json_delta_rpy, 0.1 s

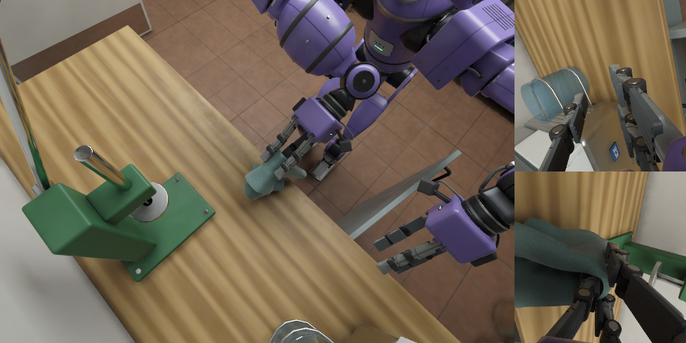R 632 67 1045, 80 -8 -60, 58 -14 80, 2. L 625 376 1080, 58 -8 -81, -80 12 -58, 36. Camera 855 180 1605, -29 -21 -93, -71 70 7

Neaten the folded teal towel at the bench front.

{"right": {"position": {"x": 0.0, "y": 6.4, "z": -9.5}, "rotation": {"roll": 1.1, "pitch": -0.3, "yaw": -1.0}, "grip": 0.00}}
